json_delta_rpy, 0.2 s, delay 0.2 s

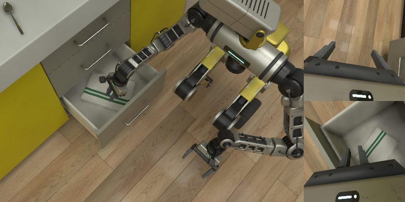R 458 -357 389, 42 -13 -90, -31 -95 0, 24. L 433 151 388, 60 -10 -80, 0 -99 12, 110. Camera 829 137 1765, -33 -22 -92, -68 73 6

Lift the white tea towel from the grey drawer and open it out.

{"right": {"position": {"x": -10.1, "y": -8.7, "z": -28.3}, "rotation": {"roll": 1.0, "pitch": 3.7, "yaw": 0.1}}}
